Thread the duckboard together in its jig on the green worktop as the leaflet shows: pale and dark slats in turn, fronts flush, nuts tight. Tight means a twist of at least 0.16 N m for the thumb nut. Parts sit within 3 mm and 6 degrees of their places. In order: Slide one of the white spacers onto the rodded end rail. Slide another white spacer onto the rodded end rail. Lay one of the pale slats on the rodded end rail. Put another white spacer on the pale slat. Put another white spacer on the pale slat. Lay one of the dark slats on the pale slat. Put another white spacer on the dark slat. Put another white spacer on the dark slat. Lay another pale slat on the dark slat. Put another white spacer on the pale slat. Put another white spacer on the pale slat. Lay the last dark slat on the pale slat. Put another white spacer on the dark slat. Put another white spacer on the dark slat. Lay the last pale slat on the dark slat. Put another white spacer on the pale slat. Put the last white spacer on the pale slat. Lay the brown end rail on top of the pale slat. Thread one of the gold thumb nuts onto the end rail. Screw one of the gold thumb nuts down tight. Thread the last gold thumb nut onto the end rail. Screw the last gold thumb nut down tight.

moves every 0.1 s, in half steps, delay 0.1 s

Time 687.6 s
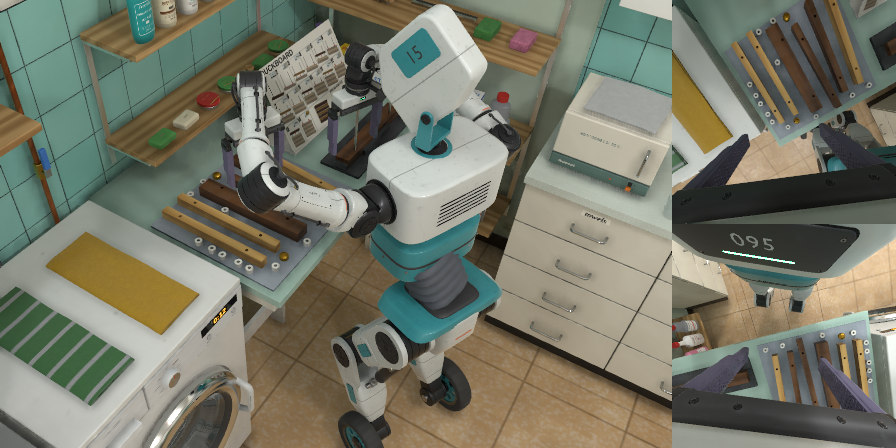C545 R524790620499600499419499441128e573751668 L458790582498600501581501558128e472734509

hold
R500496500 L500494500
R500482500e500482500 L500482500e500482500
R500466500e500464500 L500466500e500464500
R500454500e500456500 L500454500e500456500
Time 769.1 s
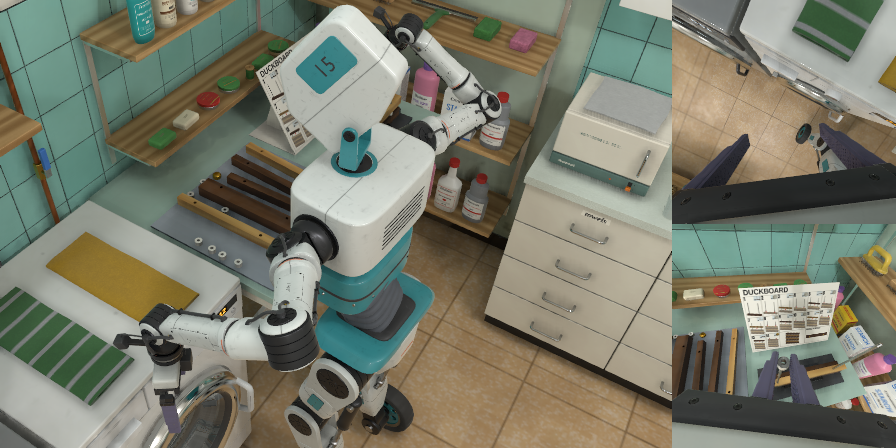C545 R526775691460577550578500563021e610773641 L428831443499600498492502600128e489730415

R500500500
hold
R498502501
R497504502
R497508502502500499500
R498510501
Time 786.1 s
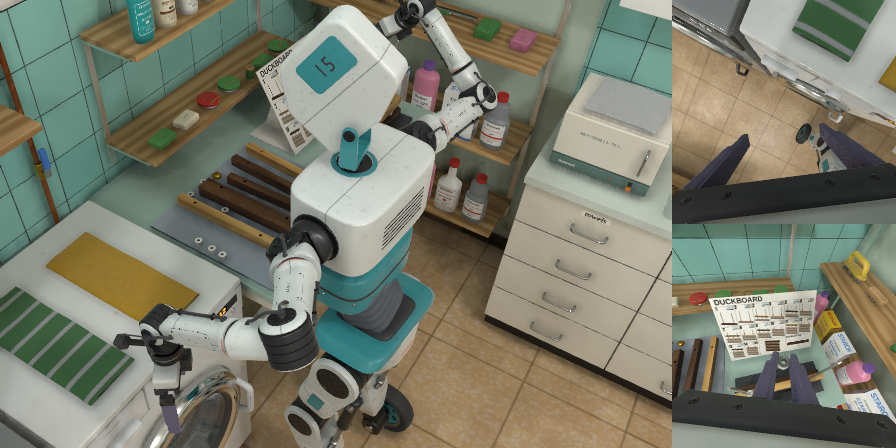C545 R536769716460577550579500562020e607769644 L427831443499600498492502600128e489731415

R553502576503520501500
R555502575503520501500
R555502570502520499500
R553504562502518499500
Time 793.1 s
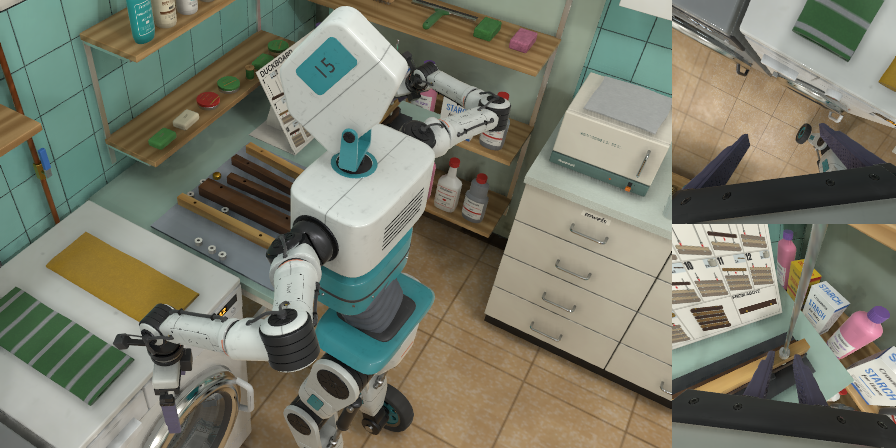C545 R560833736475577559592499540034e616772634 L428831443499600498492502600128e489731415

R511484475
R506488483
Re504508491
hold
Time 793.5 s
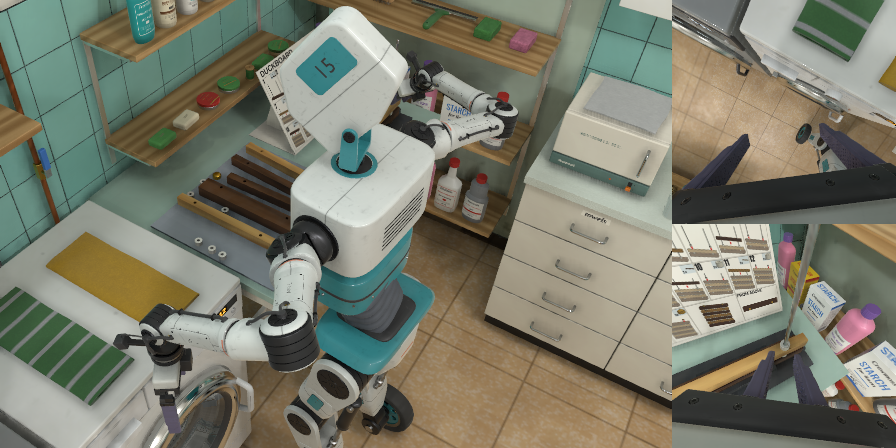C545 R562829732475577559592499540034e620773628 L428831443499600498492502600128e489731415

hold
hold
R490500483500496500500
R480500461497494499500
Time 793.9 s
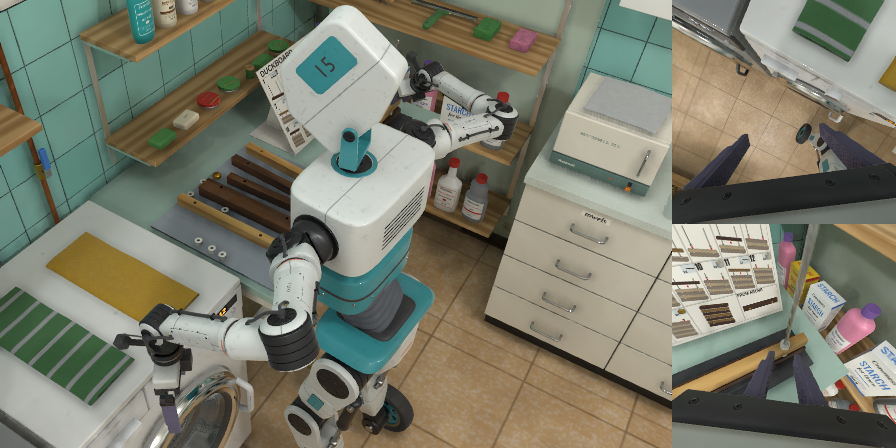C545 R562829731475577559592500540034e620774628 L428831443499600498492502600128e489731415

R473502439495492498500
R466504423495490498500e518506470
R460502415495488498500
R457500414494488497500e513504474
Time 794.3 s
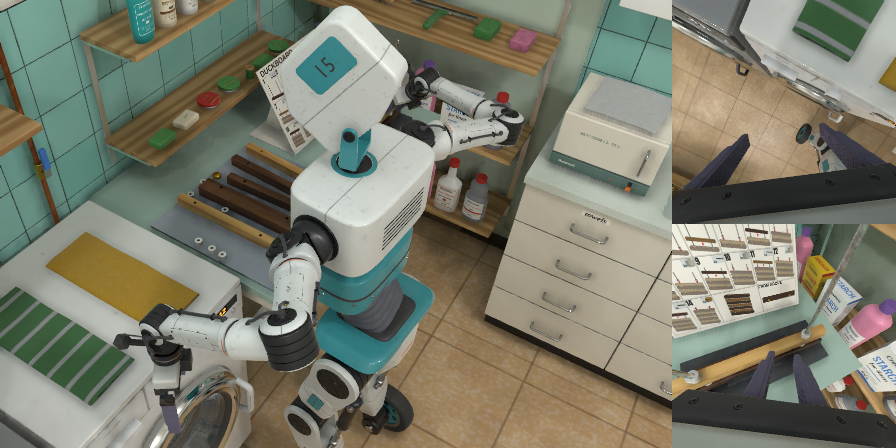C545 R555830716472579555589500546034e623775623 L428831443499600498492502600128e489731415

R459504413494488497500
R459506413494488497500
R459506413494488497500e507500484
R458506416493488495500
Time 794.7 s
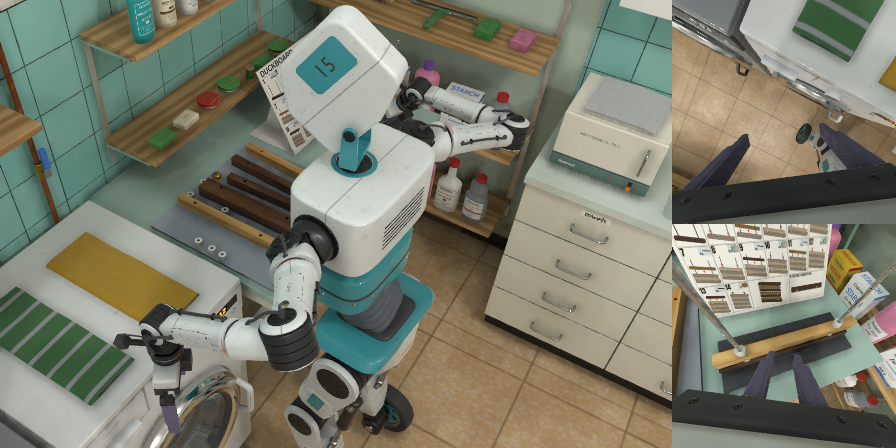C545 R546830697469582549584499554034e626774618 L428831443499600498492502600128e489731415

R452508421490488494500
R445512425489488492500e487494530
R440518428489488492500
R438518429489488492500
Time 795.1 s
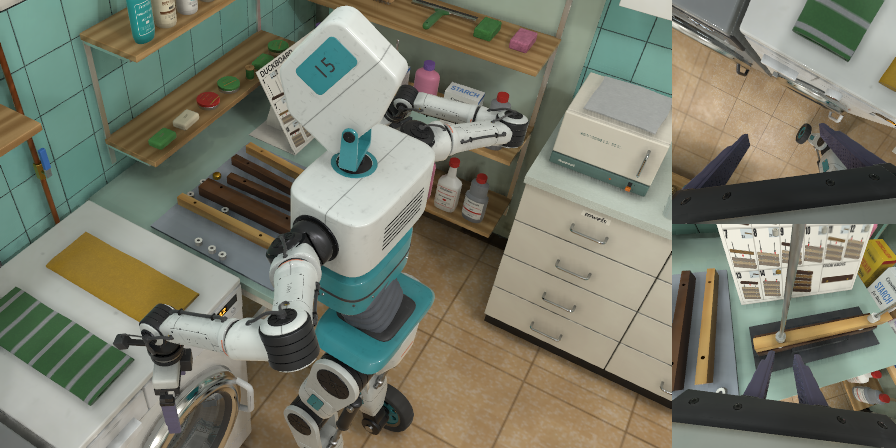C545 R535833680470586541579499561034e625773619 L428831443499600498492502600128e489731415

R441518430488488491500
R441518430488488491504e454486566
R435516433488488491500
R431514438488488491500
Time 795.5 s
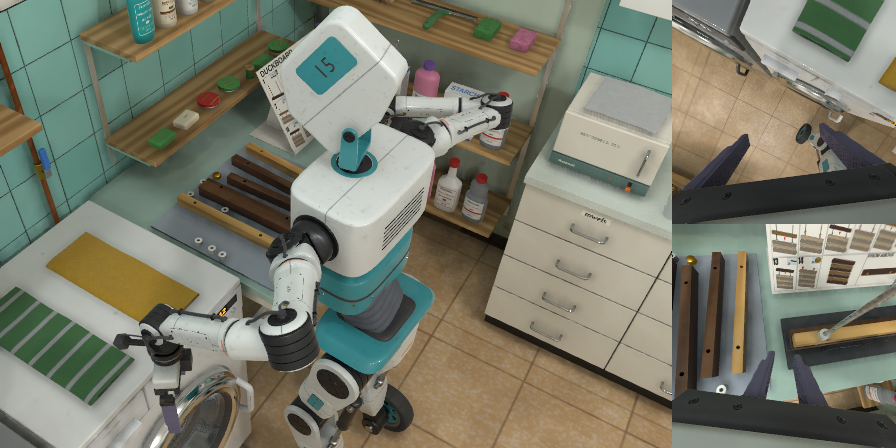C545 R521837665473591531573499568034e617770633 L428831443499600498492502600128e489731415

R429514441487488489500
R427510447486486487500
R423508451488486486500
R421508452488488486500
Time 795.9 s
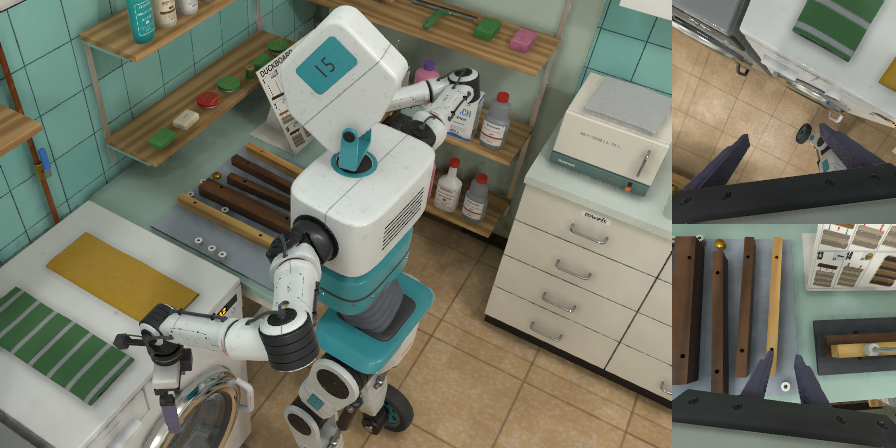C545 R505839653479596520566499575038e597763652 L428831443499600498492502600128e489731415

R419510453488488486500e368462543
R418508456488486486500
R418506456488486486500
R420508455488486486500
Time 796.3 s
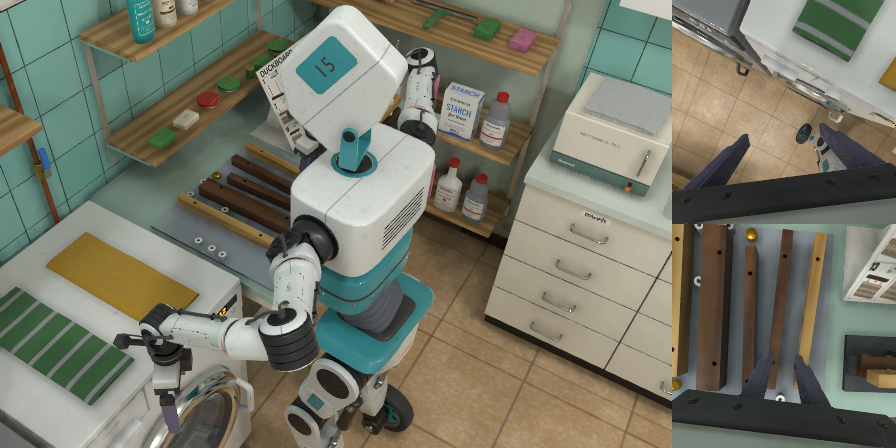C545 R487842643489599510559499581038e568755662 L428831443499600498492502600128e489731415

R424510458490488487500
R433512462491488489500e398496486
R450524473493492492500
R472534486497496495500
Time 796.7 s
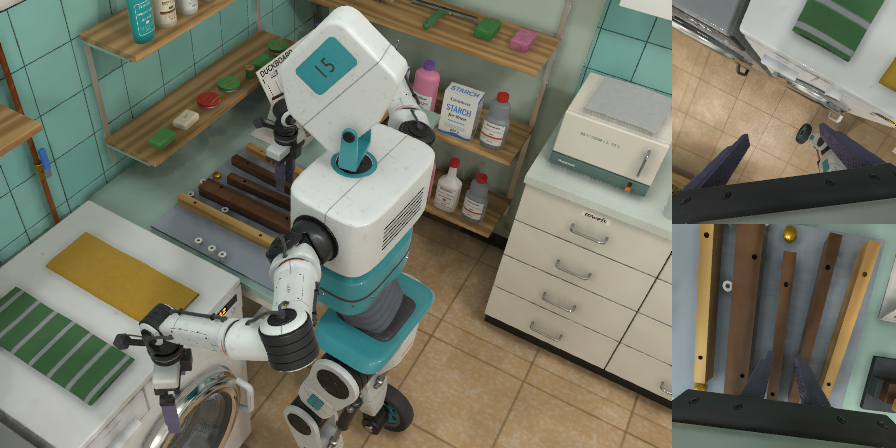C545 R471844634499600502551499586038e542753661 L427831443499600498492502600128e489731415

R488534495
R496524497
R500512500
R500504500
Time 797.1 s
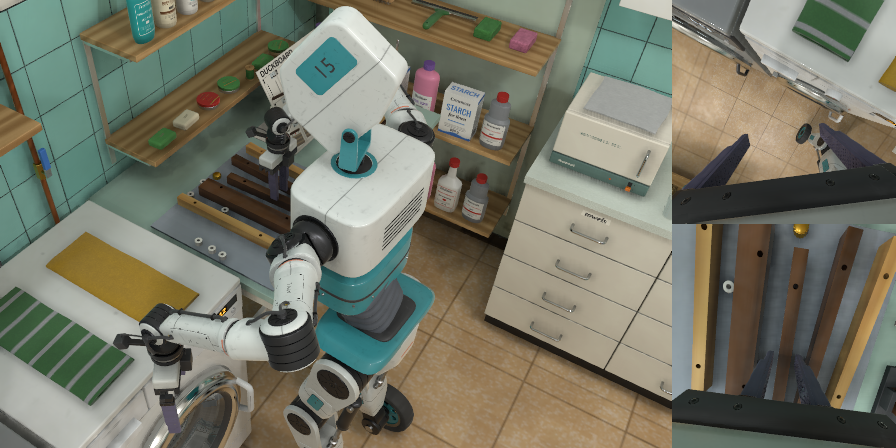C545 R469851633501600501550499586038e535756659 L428831443499600498492502600128e489731415

hold
hold
R501508502498498501500
R502520503
R502526503
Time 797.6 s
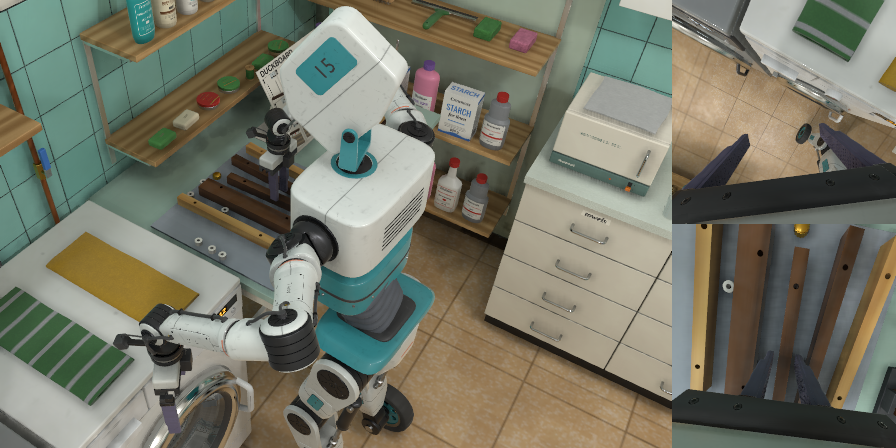C545 R469852633500600501550499587038e535757660 L428831443499600498492502600128e489731415

R498528501
R500526500
R500522500
R500514500
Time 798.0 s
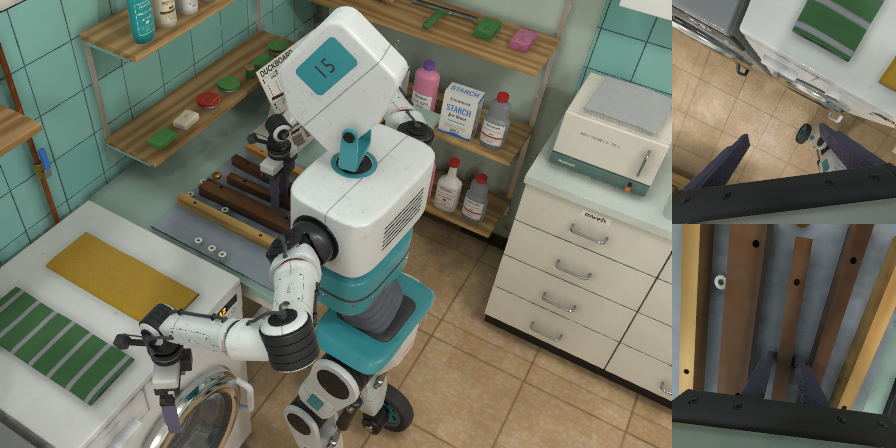C545 R469857633500600500550500587038e534760660 L427831443499600498492502600128e489731415

R500508500
R500504500
hold
hold
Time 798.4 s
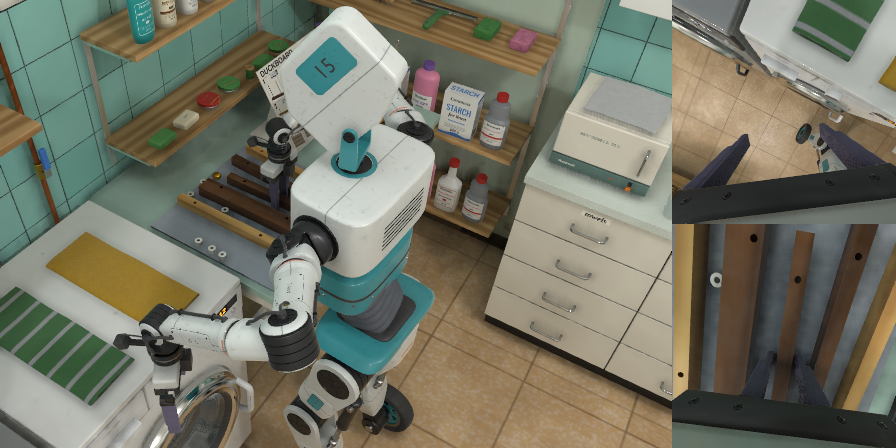C545 R469860633500600500550500587038e534761659 L428831443499600498492502600128e489731415

R500500500500500500462
hold
hold
hold
hold
